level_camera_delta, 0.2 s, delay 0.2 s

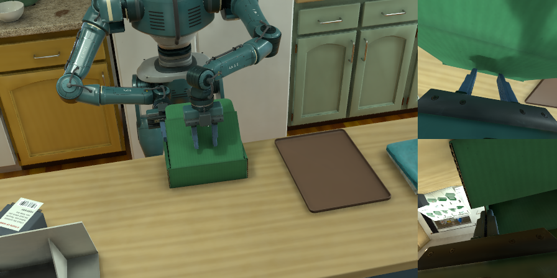R -171 966 1344, 15 10 -98, 99 -2 15, 2. L -51 944 1276, 3 99 -14, 99 0 17, 45. Base. Camera 1938, -3 59 81, 100 4 0

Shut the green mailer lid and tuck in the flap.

R500500500500500500543 L500500500 B500500500
